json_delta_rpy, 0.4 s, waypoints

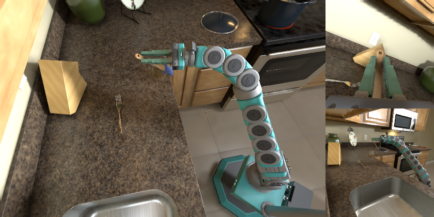R 776 117 1177, 83 55 -2, 52 -77 36, 17. Camera 472 427 1575, 29 -39 -87, -82 -57 -2

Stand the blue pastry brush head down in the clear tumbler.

{"arm": {"position": {"x": 77.0, "y": -93.0, "z": 20.9}, "rotation": {"roll": 18.5, "pitch": -10.6, "yaw": -21.3}, "grip": 0.00}}
